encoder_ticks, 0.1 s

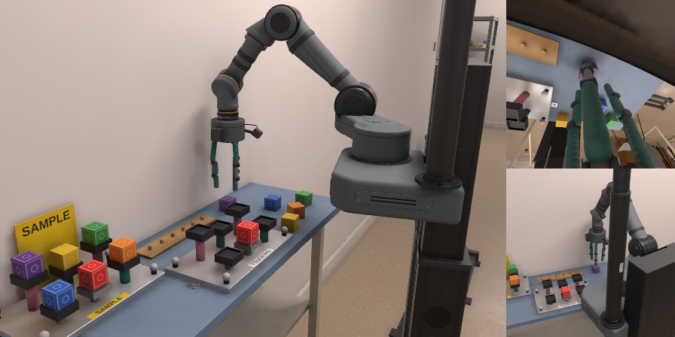R joints 62 -62 38 108 -9 41 -60, 498 -135 87, -1 1 -100, 75 -66 -1, 60. Torso joints 790. Base. Camera 46 1133 543, 27 -92 -29, -96 -28 0
2750,1347,2475,3272,1942,2515,1365,60,790,0,0,2048

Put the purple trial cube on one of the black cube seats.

2786,1303,2518,3257,1944,2471,1388,60,794,0,0,2048
